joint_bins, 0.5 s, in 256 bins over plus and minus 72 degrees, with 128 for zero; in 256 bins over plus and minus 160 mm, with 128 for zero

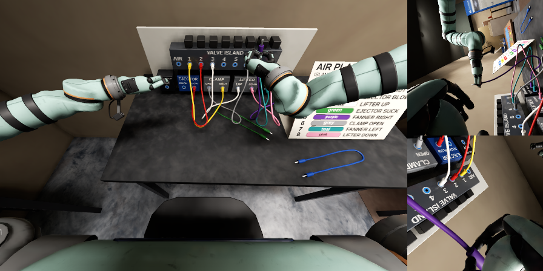R joints 122 67 -132 129 -7 -81 70, 557 -168 311, 95 -25 17, 26 97 0, 4, tips 14 27 90, 15 48 92, 6 38 53. L joints 50 80 -49 120 1 15 21, 491 133 247, 77 -50 -39, 31 83 -46, 22, tips 13 -15 91, 13 -64 92, 6 -37 62. Torso joints 261. Base. Head 0 52. Camera 121 1 523, 53 0 -85, 0 -100 0

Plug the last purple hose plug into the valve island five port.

128 128 128 128 128 128 128 0 128 128 128 128 128 128 128 128 128 123 97 127 129 124 107 120 72 128 128 128 128 128 128 128 128 128 128 128 128 128 128 128
